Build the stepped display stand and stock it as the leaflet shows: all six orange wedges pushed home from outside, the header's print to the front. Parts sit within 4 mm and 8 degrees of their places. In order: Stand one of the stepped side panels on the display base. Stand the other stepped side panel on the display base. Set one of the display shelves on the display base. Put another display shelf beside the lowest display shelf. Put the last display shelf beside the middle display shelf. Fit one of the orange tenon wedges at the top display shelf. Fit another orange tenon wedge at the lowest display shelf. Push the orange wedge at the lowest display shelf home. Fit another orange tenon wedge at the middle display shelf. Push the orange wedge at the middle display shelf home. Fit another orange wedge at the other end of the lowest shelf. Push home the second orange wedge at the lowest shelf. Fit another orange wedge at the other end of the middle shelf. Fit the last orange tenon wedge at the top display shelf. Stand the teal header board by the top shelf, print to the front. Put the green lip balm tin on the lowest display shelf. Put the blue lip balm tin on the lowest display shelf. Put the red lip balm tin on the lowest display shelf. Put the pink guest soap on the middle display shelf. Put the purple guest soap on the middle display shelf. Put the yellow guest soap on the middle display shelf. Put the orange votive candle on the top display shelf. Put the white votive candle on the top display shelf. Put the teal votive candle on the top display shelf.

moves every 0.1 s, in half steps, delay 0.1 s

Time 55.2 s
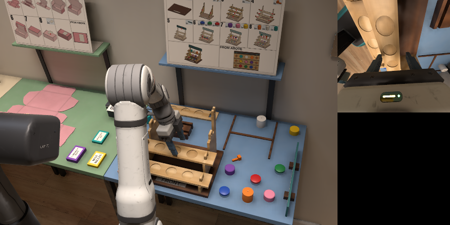C541 R482742481519598492541500591068e462622417

R490510623522514543500
R492522624525516542500
R494532623526514543500
R498536620526514543500
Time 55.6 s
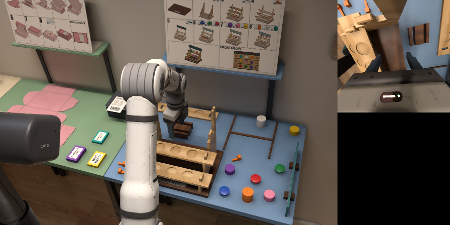C541 R481743504490599505550500587076e470629427

R504538621528512544500
R511538620531510543500
R519536617532508541500
R525538613530504540500
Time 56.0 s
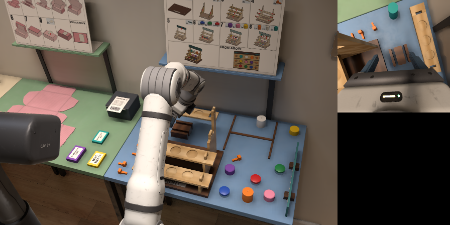C541 R481750528463589525557501582089e479643441

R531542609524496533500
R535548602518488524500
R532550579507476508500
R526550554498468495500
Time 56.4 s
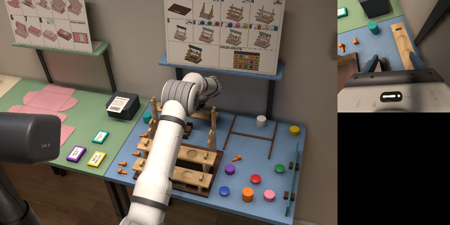C541 R487757550444574537555500584089e490666454

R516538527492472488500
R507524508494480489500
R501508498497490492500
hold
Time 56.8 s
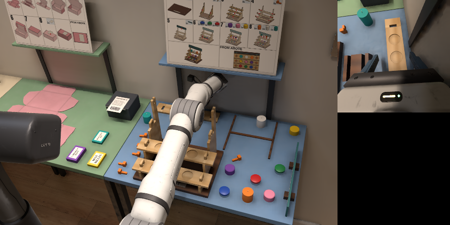C541 R491765557442578524538500592089e493688461

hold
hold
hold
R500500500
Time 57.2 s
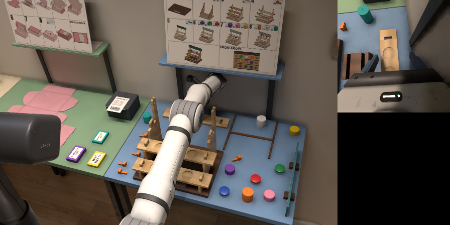C541 R491766557443579523537500593089e492689461

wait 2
R495492496504502506481
R493486492506502511500
R494488484
R497498479
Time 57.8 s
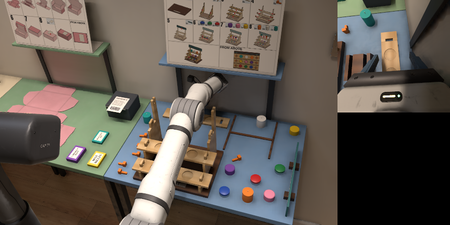C541 R490764556439575525538500593084e493687461

R499508482498500495500
R502510490496498489500
R502510496
hold
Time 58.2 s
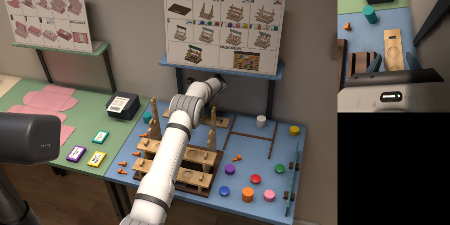C541 R490765553442578524537500593070e492682459

hold
hold
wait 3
R498512499498500499500
R498524499
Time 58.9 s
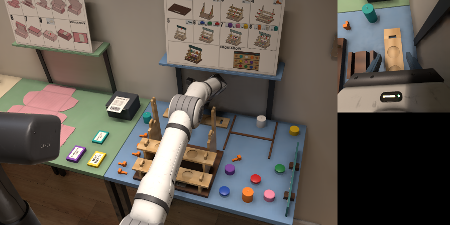C541 R490766553442578523537500593070e492683460

R498528499
R500520500
R500510500
hold
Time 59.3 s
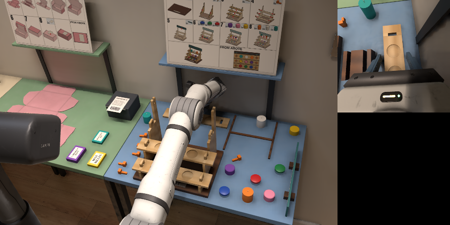C541 R490771553442579523537500593070e492686460

hold
R498498499500500500460
R498498499500500500460
R500500500500500500460
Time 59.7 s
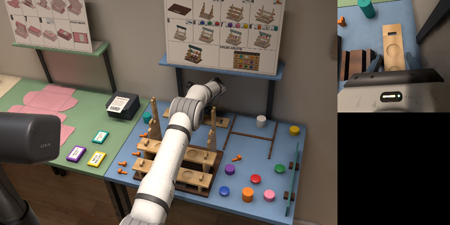C541 R490771553443579523537500593070e492686461

R500500500500500500460
R501500498500500500460
R501500498500500500490
R500498500500500500490
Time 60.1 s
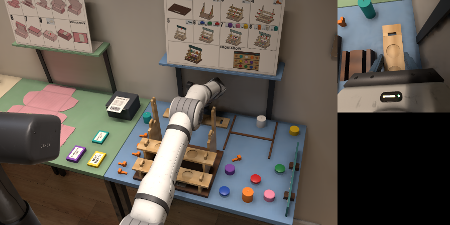C541 R490771553443579523537500593058e492686461

R500492500500500500490
R500484500
R500480500
R500482500
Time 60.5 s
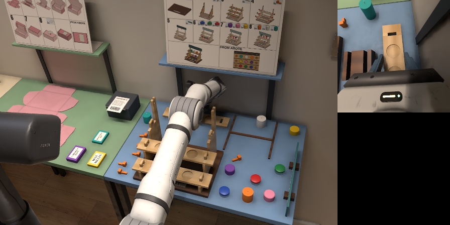C541 R490769553442579523537500593058e492685460

R500488500
hold
hold
hold
